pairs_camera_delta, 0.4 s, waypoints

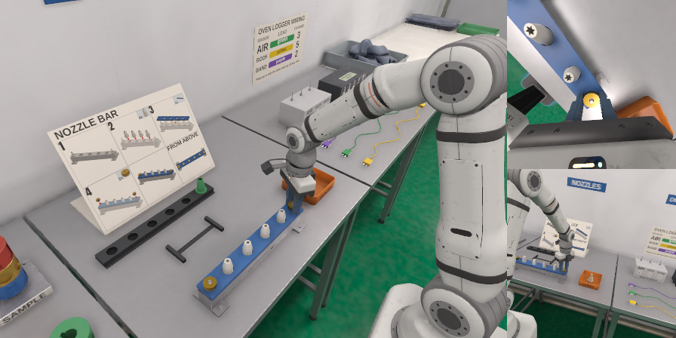R 109 100 927, -5 79 61, -36 -58 73, 29. Base. Camera 716, 4 -79 -61

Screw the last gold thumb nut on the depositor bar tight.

position x=+0 y=+0 z=+0 rotation rx=-0.1 ry=+0.7 rz=+0.5 grip=+15 | base forward=+0 left=+0 turn_left=+0.0
